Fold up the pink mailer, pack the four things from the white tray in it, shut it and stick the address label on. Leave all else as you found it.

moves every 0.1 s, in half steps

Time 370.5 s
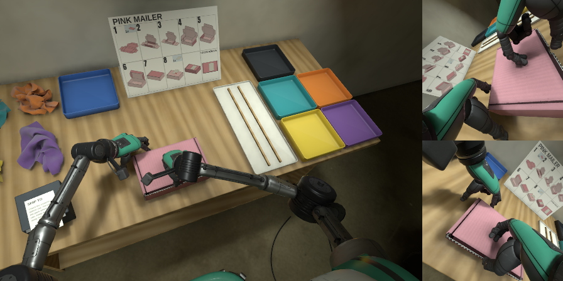C558 R498693331505599487461514591044t515518624i524577625m506576625r490540566l479539560e590654303 L466702350504600506438507422093t515507624i523400626m506399625r490460566l479461560e439643248

Li500497498
R500504500 Li500499500
R500506500 Li500501501
Ri500499501
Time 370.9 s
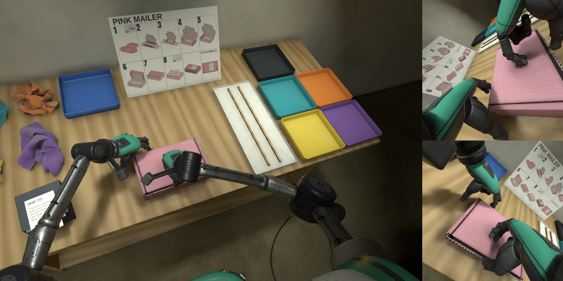C558 R498694331505599487461514591043t515518624i523576625m506576625r490540566l479539560e590654303 L466702350504600506438507422094t515507624i523398625m506399625r490460566l479461560e439644248

R503506499
hold
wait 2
R500500500
R500496500
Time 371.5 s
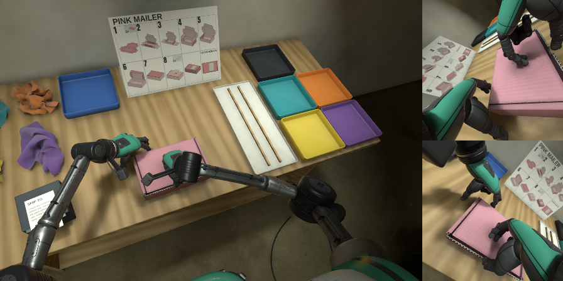C558 R499694331505599487461514591043t515518624i524576626m506576625r490540566l479539560e590654303 L466702350504600506438507422093t515507624i523399625m506399625r490460566l479461560e439644248

R500492500i500499499
R500488500
R500486500i500501499
R500482500i500501500
